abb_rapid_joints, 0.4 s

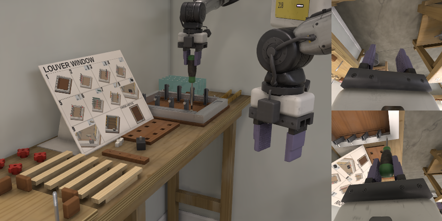R joints 44 84 -68 140 68 -79 -1, 291 -351 237, 0 -1 -100, -85 52 0, 29. L joints 32 92 -67 137 64 -66 86, 266 401 200, 0 1 -100, -58 82 0, 52. Torso joints 589. Base. Camera 527 1003 453, -10 -95 -28, -99 10 0
T_ROB_R: MoveAbsJ [43.9,83.6,-67.8,140.4,68.2,-79.1,-0.6], vmax, fine, tool0;
T_ROB_R: g_MoveTo 28.7;
T_ROB_L: MoveAbsJ [32.0,91.5,-66.6,136.8,63.8,-66.3,86.4], vmax, fine, tool0;
T_ROB_L: g_MoveTo 51.7;
Set_torso [588.9];
Set_base [0.0,0.0,0.0];

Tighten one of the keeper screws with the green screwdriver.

T_ROB_R: MoveAbsJ [43.9,83.8,-67.9,140.4,68.1,-78.7,-40.8], vmax, fine, tool0;
T_ROB_R: g_MoveTo 0.4;
Set_base [0.1,0.1,0.0];
